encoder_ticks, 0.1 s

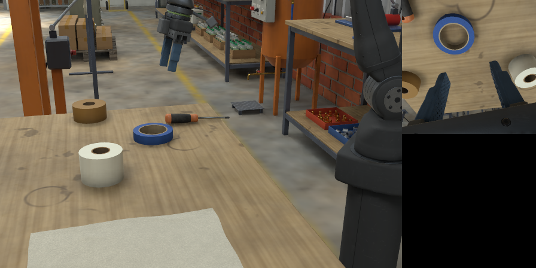R joints 62 26 74 7 68 -28, 325 -513 218, 20 -14 -97, 58 81 0, 56. Camera 1372 234 515, -79 -49 -36, -52 85 0
2749,2345,2885,2126,2818,1729,56

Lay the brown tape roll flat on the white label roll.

2773,2402,2840,2127,2777,1758,56
